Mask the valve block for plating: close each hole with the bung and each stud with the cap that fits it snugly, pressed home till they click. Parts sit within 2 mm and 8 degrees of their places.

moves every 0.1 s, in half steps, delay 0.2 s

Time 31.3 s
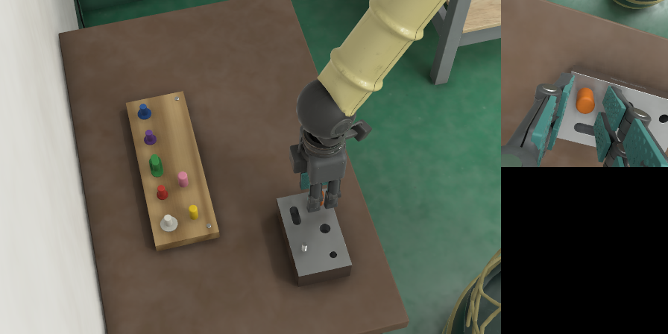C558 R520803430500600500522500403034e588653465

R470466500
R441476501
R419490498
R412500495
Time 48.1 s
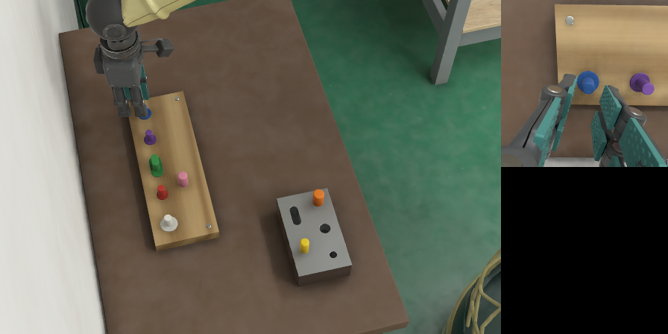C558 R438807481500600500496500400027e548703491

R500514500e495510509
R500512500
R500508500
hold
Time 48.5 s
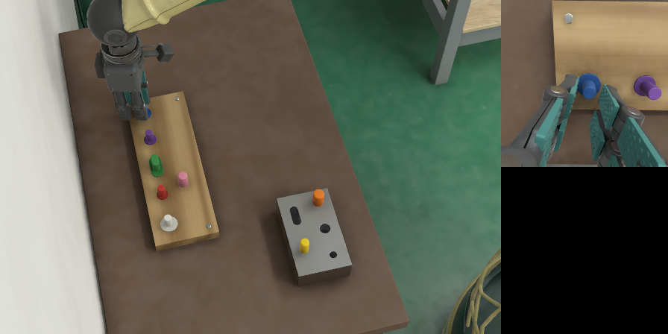C558 R438810481500600500496500400024e548705492

hold
R500500500500500500492
hold
hold
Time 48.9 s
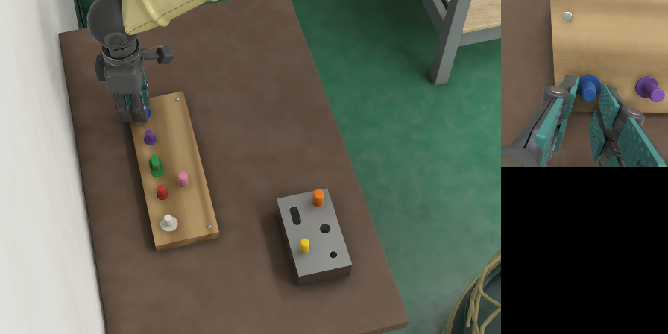C558 R438811481500600500496500400024e547705492

hold
R502498500500500500484
hold
hold
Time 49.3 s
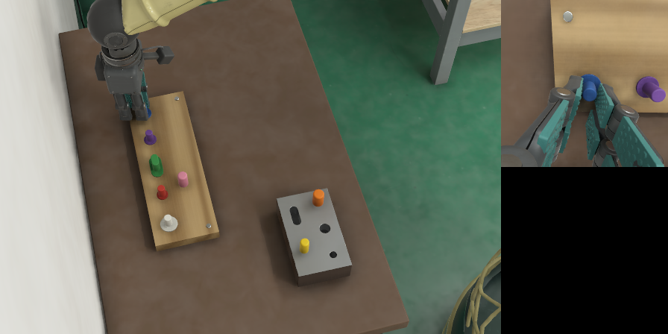C558 R438811481500600500496500400016e547706492

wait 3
R500496500
R500492502
R500486502
R500482500
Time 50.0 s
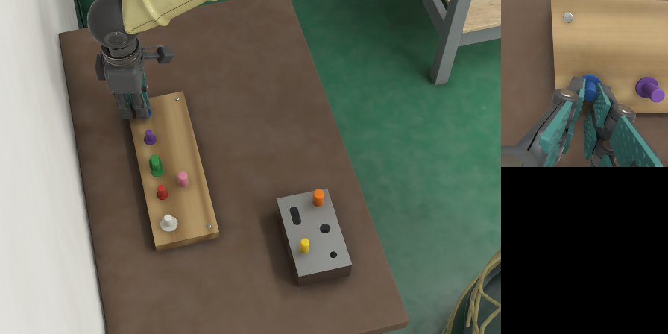C558 R438811481500600500496500400012e547705492

R500478498
R500478498
R500478498
R500478498
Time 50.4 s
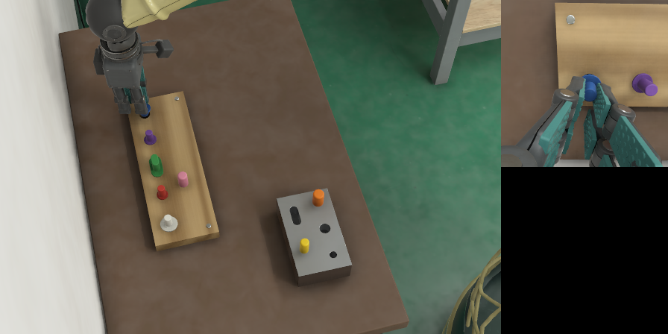C558 R438807481500600500496500400012e548704492

R502482500
R502488500
hold
R500498500
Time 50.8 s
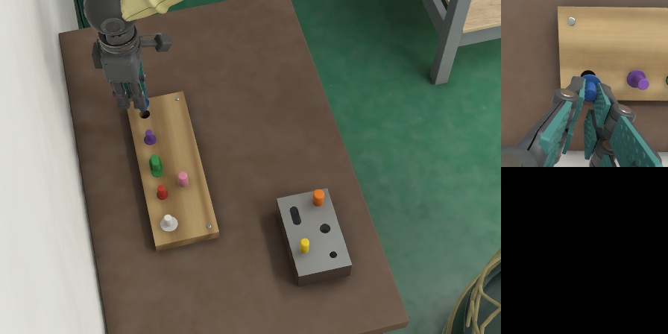C558 R438803481500600500496500400012e549701492

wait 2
R502496500
R502490500
R500478500
R500468500
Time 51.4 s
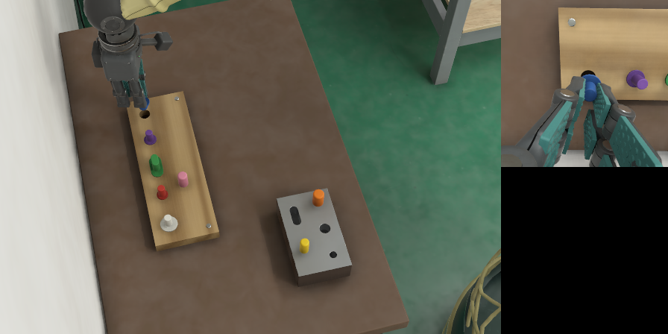C558 R438802481500600500496500400012e549701492

R507460493
R518456485
R536462470
R550474458500502500500
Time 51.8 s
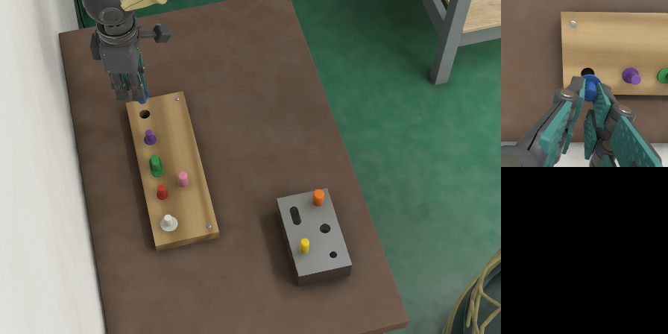C558 R439797480500600500496500400012e551698492

R561486447
R568492441500502498500
R574498440500502498500
R574502442500504498500
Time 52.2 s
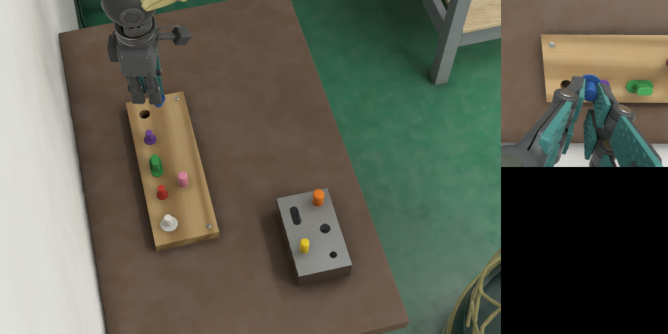C558 R449791472499600500495500400012e558685489

R574500442e536452481
R570498443500502498500e536456481
R568498441
R572498439498502498500
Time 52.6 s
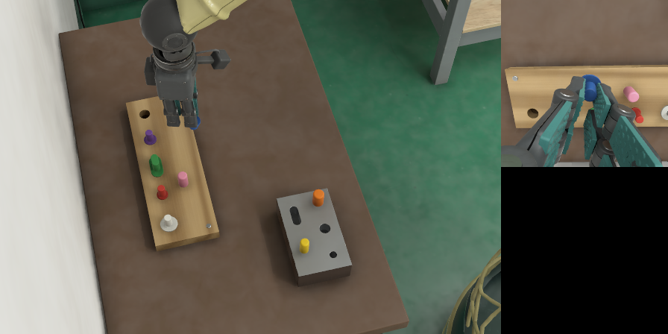C558 R465791460500600501493501400012e566673483

R572498439500504498500
R574498438
R574500440500502500500
R574502440500502500500
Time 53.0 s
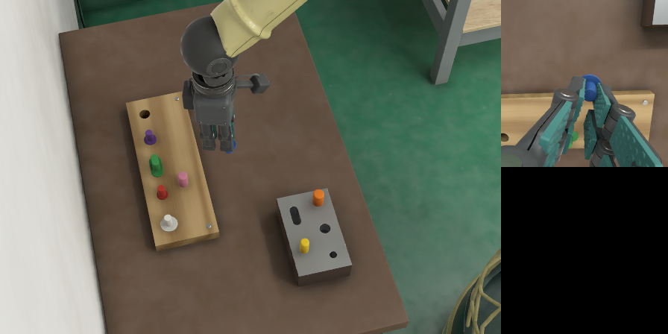C558 R480791447500600500491500400012e574664476

R572504441498502498500
R566506442498504498500
R566504444
R569498445500502500500
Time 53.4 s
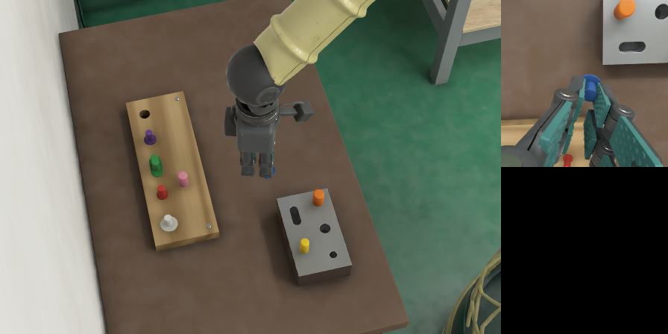C558 R496791435500600500489500401012e583657468

R569494447
R560498453
R545514463
R531530475500500498500
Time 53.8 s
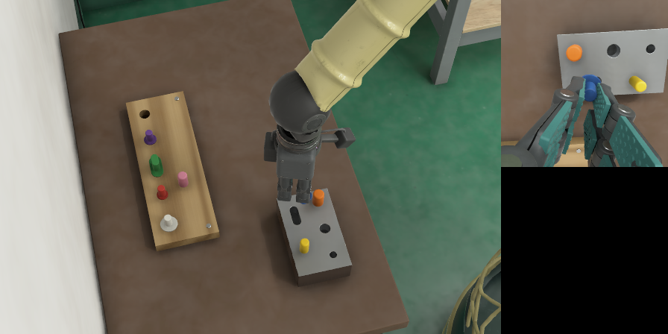C558 R511791423499600500488500401012e592652459

R516536485e485512492
R507534495
R502524500
R500514500
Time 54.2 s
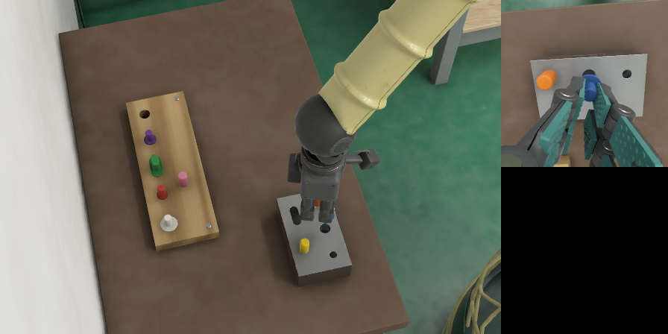C558 R518796417500600500487500401012e593652455

R500504498
hold
R500500500
hold
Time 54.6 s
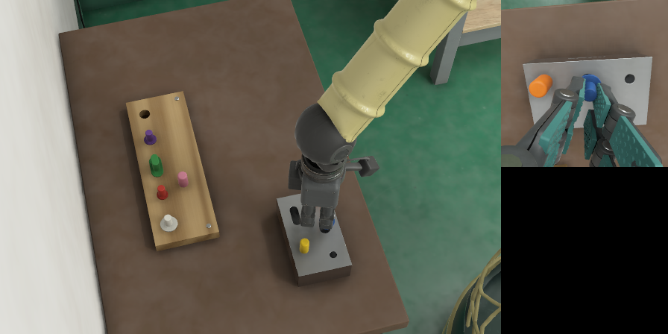C558 R519800417500600500488500401012e590653454

hold
R500502500
R498506500
R498508500
R498508498
hold
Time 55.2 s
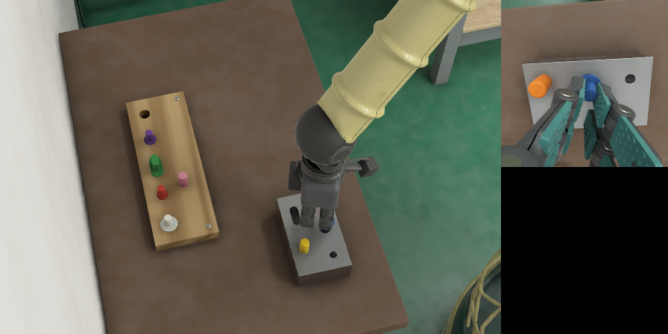C558 R518801417500600500488500401012e590654454

R500502500
hold
hold
hold
R500500500
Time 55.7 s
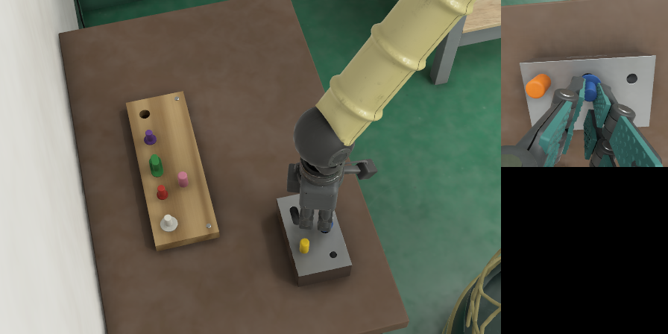C558 R518802417500600500488500401012e589654453

R500502502
hold
R500504500
R498504500
R498506500
R500506500
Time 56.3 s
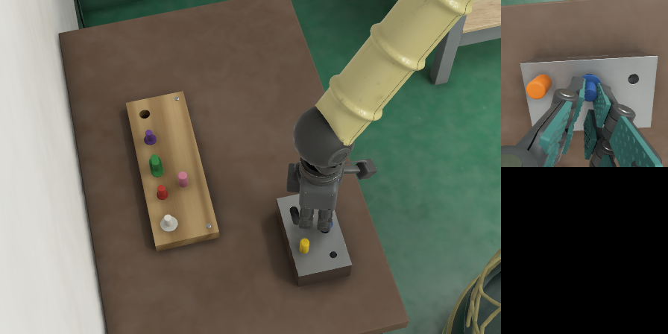C558 R518802417500600500488500401012e589655454

R502506500
R500508500
R500508500
R502510500e493504505
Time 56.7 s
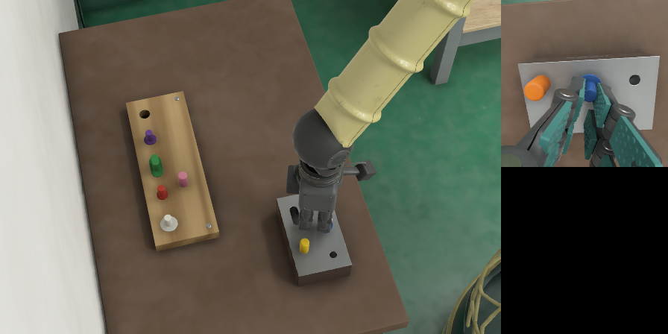C558 R518803417500600500488500401012e588655453

R502510500e492506511
R502510500e490506514
R502510500e488506514
R502512500e489506508
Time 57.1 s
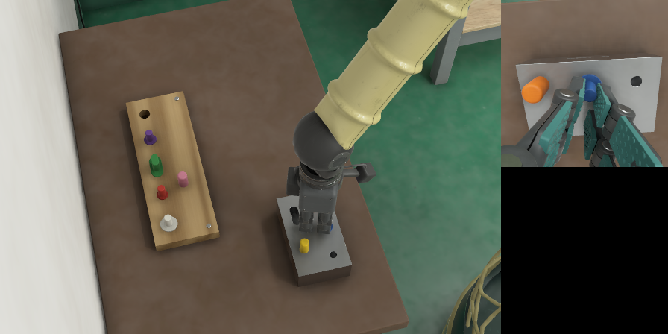C558 R518805417500600500487500401012e587656454

R502514500
R502516500
R500514500
R500514500
